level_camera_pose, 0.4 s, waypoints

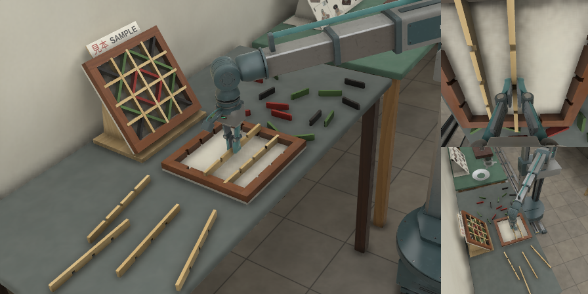R -42 865 1287, 2 100 2, -80 0 60, 7. Camera 910, -5 56 83, 100 9 0
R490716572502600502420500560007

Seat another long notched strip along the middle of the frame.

R490721572500600500421500561000
